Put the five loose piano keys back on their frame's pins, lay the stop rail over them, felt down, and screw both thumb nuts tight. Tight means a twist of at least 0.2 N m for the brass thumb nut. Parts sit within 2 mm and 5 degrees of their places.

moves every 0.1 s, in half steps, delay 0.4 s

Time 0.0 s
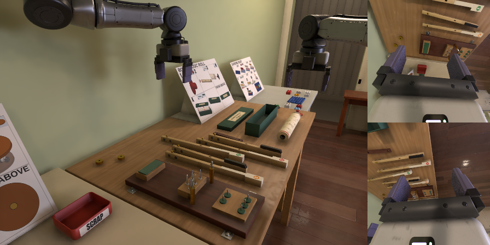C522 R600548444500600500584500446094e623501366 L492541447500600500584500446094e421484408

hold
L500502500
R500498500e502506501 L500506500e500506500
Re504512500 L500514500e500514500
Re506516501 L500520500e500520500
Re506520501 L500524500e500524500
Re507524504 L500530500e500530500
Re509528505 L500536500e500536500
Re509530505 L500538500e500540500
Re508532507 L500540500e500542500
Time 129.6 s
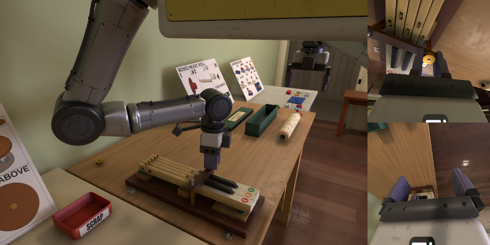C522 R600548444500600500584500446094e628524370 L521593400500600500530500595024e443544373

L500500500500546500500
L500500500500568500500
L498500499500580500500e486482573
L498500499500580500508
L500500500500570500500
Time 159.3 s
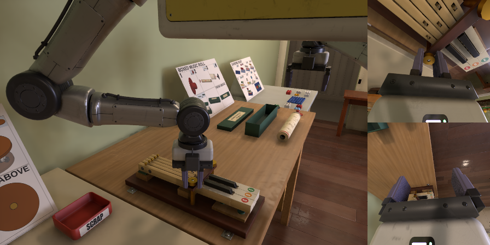C522 R600548444500600500584500446094e628524370 L506593377500600500597500476024e426530380

L500500500500608500500
L500500500500608500500
L500500500500608500500
L500500500500608500500
L500500500500608500500
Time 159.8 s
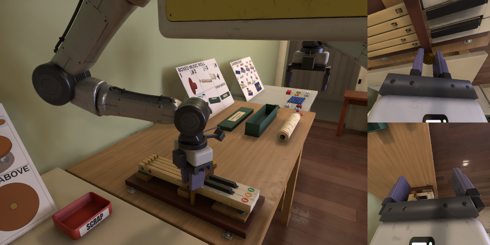C522 R600548444500600500584500446094e628524370 L506593377500600500536500407024e428529398

L500500500500608500500e525492552
L500500500500606500500
L500500500500606500500
L500500500500608500500
L500500500500608500500
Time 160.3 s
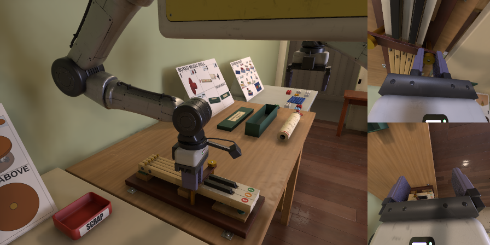C522 R600548444500600500584500446094e628524370 L506593377500600500443500418024e434527411

L500500500500608500500
L500500500500606500500
L500500500500608500500
L500500500500608500500
L500498500500608500500
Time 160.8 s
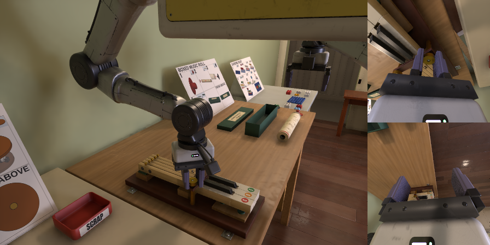C522 R600548444500600500584500446094e628524370 L506593377500600500400500499024e440525421

L500498500500606500500e543490541
L500498500500608500500
L500498500500606500500
L500498500500604500500
L500498500500596500500
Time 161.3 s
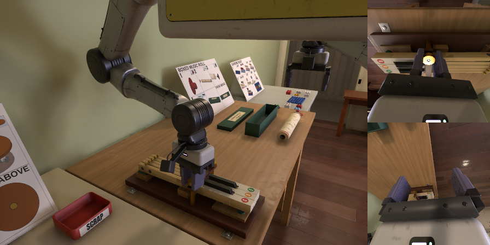C522 R600548444500600500584500446094e628524370 L506593377500600500442500582024e449523431

L500498500500578500500
L500498500500558500500
L500498500500532500500
hold
hold
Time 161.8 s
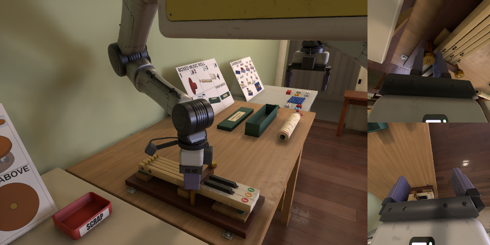C522 R600548444500600500584500446094e628523370 L506593377500600500525500597024e461520440

hold
hold
hold
L500496500
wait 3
L500498500500500500510
hold
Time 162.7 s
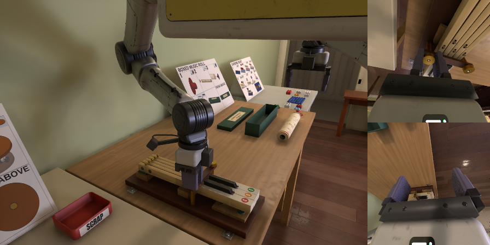C522 R600548444500600500584500446094e628523370 L506593377500600500539500592024e463520442

hold
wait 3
L500500500500488500500
L500500500500468500500
L500500500500440500500
L500500500500414500500
